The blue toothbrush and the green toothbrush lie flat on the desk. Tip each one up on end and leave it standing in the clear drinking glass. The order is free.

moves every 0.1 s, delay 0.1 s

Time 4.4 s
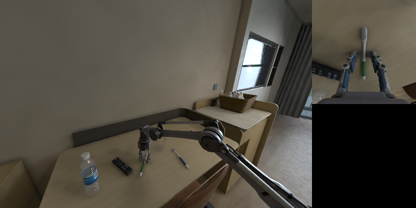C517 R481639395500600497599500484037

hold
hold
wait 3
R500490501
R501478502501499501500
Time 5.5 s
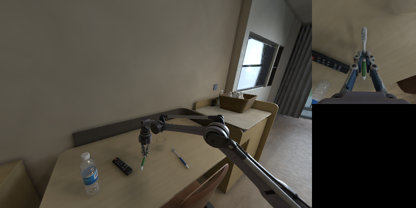C517 R482626397496600501599504488009

R513459523517488509500
R514462525520487509500
R515465527522486508500
R516468530523486507500
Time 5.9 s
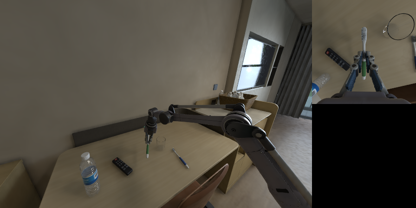C517 R487608406482596523598517509009

R517470531524486507500
R518472531525486506500
R519474533526487505500
R518478533526489504500
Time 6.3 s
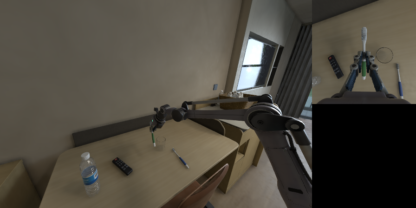C517 R493597418467583546593519533009

R517485531525490503500
R516493528524492502500
R512504519517495502500
R507512509510497501500
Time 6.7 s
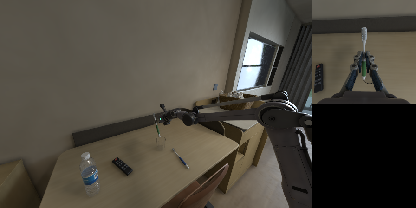C517 R502588433452556568584505555009

R503509503505499500500
hold
R500501500
hold
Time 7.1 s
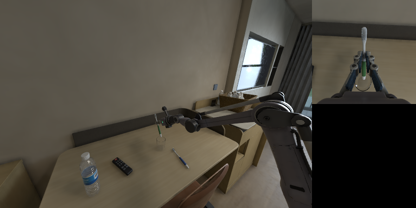C517 R504591436450548572582500557009

R500502500
R499509498
R499517497
R501526495
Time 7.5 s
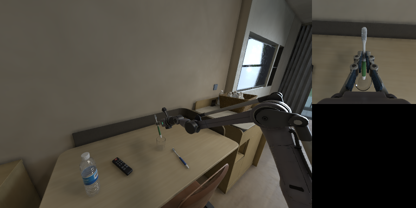C517 R504594435450548572582500557009

R504531493
R505531493
R505529494
R504524495
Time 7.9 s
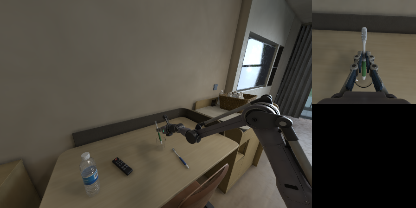C517 R505605433450548572582500557009

R503517496
R502511497
R501506499
R500503500
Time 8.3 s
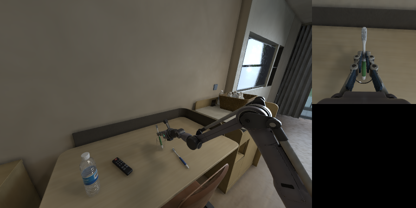C517 R506614431450548572582500557009

hold
hold
R500501499500500500531
hold
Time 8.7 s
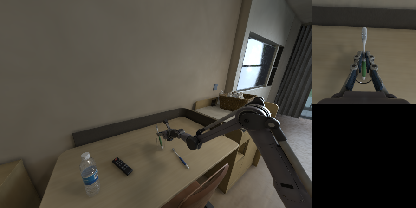C517 R506614431450548572582500557009

R500500500
hold
hold
hold
R505494493498499500500
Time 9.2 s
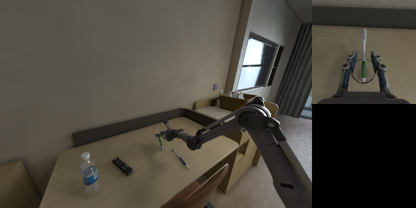C517 R506614431450548572582500557040

R511488486495498500500
R519487482488497501500
R523489481480495501500
R524494483473494499500
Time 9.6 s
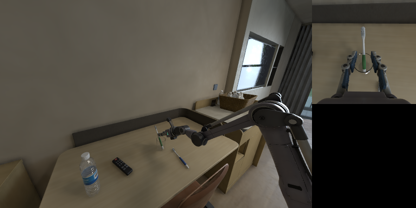C517 R511611426448554566581506558040

R522499486470494496500
R520503488469496493500
R518506490470497489500
R518509491471498485500
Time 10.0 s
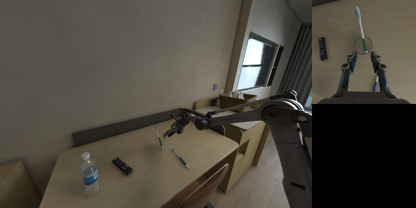C517 R522610419450582529578528556040

R519511492472499482500
R519515491475499479500
R520519490477500476500
R521524488480501474500
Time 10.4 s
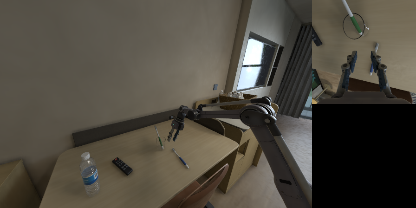C517 R530615415475597493585525546040

R522529488483501474500
R519533489488501479500
R515535490493501484500
R510530493496501490500
